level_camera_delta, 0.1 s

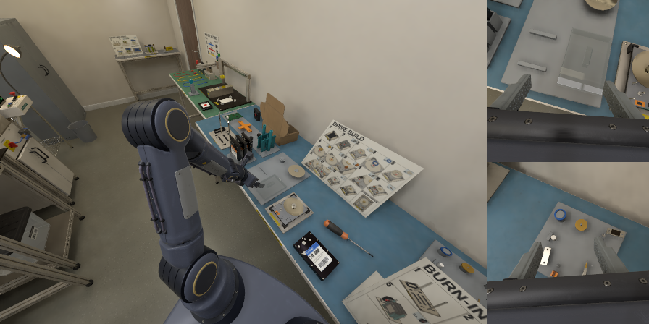R 765 563 77, 28 78 56, 89 1 -46, 72. L 49 609 486, 47 76 44, 68 0 -73, 101. Camera 736, 0 71 70, 100 0 0

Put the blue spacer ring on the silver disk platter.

R509537544497515501475 L500500500
